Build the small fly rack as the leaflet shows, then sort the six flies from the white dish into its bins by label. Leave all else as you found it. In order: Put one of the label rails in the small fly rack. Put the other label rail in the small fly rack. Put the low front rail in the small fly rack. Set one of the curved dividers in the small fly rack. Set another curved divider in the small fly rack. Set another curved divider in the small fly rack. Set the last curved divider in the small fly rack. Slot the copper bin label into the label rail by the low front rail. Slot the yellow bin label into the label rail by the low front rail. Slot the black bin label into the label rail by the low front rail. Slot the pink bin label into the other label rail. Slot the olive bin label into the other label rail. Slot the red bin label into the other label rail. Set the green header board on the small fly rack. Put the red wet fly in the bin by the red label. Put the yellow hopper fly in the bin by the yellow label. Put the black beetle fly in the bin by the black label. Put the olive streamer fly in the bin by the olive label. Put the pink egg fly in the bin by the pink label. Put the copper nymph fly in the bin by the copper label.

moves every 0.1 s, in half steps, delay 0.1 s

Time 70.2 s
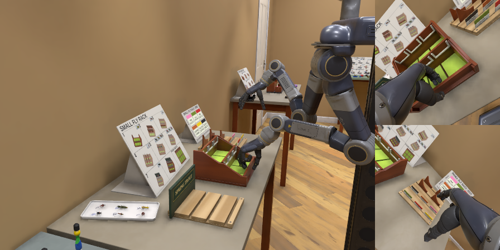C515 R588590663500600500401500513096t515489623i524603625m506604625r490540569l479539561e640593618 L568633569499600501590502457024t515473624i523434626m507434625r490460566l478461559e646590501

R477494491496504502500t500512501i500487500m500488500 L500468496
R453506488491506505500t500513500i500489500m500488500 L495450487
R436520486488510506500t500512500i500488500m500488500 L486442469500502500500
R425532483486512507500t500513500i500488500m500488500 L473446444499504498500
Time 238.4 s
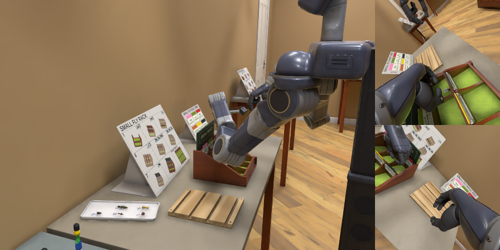C515 R592590649500600500401500512024t515527624i524566625m507566625r490540566l479539559e647587597 L546609594500600500462500407005t518467606i518438608m506457574r490460566l479461560e535588499

L487418462498494501500
L471442434497492502500
L458470414497490502500
L454490405497488502500
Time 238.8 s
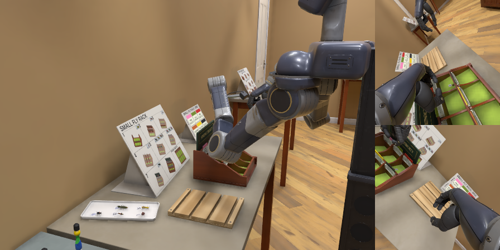C515 R592590649500600500401500512024t515527624i524566625m507566625r490540566l479539559e647587597 L542596584499600499467499406006t518468606i518437608m506457574r490460566l479461560e532587498

L454504402497486502500
L454512402497486502500
L454516402497488502500
L453516403495488504500
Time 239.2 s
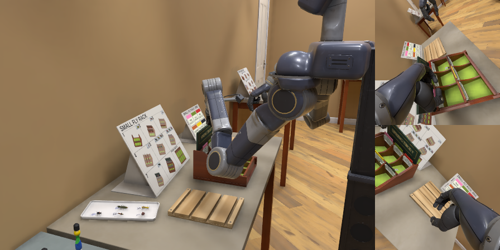C515 R592590649500600500401500512024t515527624i524566625m507566625r490540566l479539559e647587597 L530598560497600498478497403006t518468606i518437608m506457574r490460566l479461560e531598481

L448516404495488504500
L445518406497488502500
L443518410497488502500
L441516414495486504500
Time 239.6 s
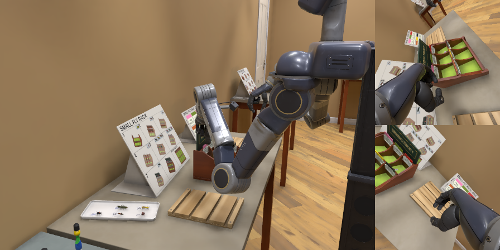C515 R592590649500600500401500512024t515527624i524566625m507566625r490540566l479539559e647587597 L520601543495600496486495401006t518468606i518437608m506457574r490460566l479461560e534603471

L437514419495486504500
L433514423495488504500
L427514425495488504500e496502465
L422514429497486502500
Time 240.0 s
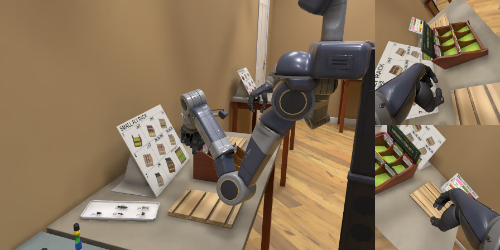C515 R592590649500600500401500512024t515527624i524566625m507566625r490540566l479539559e647587597 L505604525493599492496492400006t518468606i518437608m506457574r490460566l479461560e536606463

L417514435498486504500
L414514442496486505500
L412516446495486504500
L409518448498486504500
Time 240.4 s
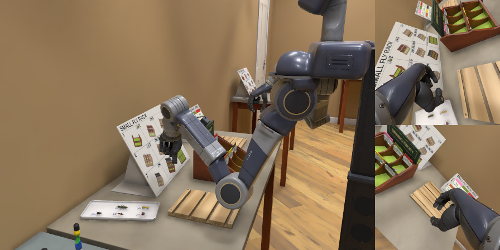C515 R592590649500600500401500512024t515527624i524566625m507566625r490540566l479539559e647587597 L484608510492599489508489401006t518468606i518437608m506457574r490460566l479461560e533604456

L406516455498488504500
L404514459498488504500
L402516463498488504500
L402516466498486504500
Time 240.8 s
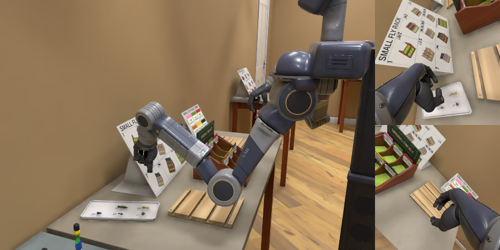C515 R592590649500600500401500512024t515527624i524566625m507566625r490540566l479539559e647587597 L465611502491599487517488402006t518468606i518437608m506457574r490460566l479461560e528601454

L405516466496486505500
L406516465498488507500
L406518465499488506500
L406522465498488504500
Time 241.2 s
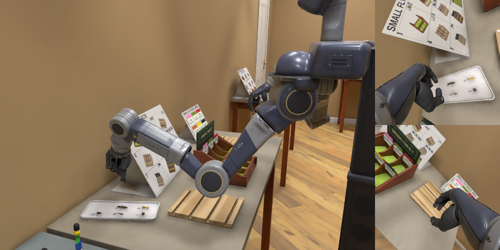C515 R592590649500600500401500512024t515527624i524566625m507566625r490540566l479539559e647587597 L444615495490598484527487404006t518468606i518437608m506457574r490460566l479461560e519594454

L412534469498488504500
L425548476499490506500
L455564486
L485572496500498503500
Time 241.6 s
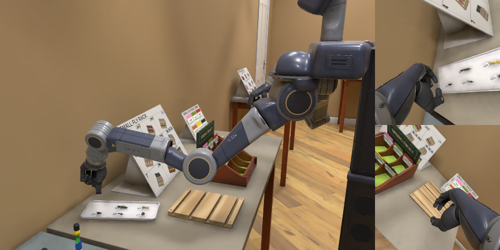C515 R592590649500600500401500512024t515527624i524566625m507566625r490540566l479539559e647587597 L425627488490598482534486407006t518468606i518437608m506457574r490460566l479461560e510584454

L501560502
L504538502
L503518500
hold
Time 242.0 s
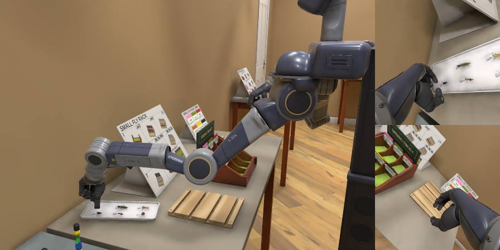C515 R592590649500600500401500512024t515527624i524566625m507566625r490540566l479539559e647587597 L425636488489598481535486407006t518468606i518437608m506457574r490460566l479461560e511586455

hold
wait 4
L503500500
hold
L502498499
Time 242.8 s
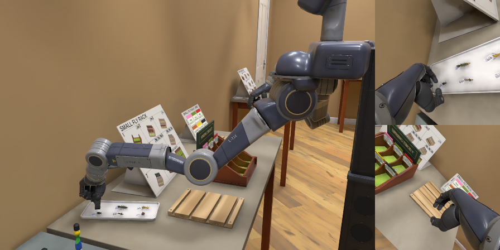C515 R592590649500600500401500512024t515527624i524566625m507566625r490540566l479539559e647587597 L425636489489598481535486407006t518468606i518437608m506457574r490460566l479461560e511586455

hold
L502500499
L504506502
L504514505498500501500
L504526505
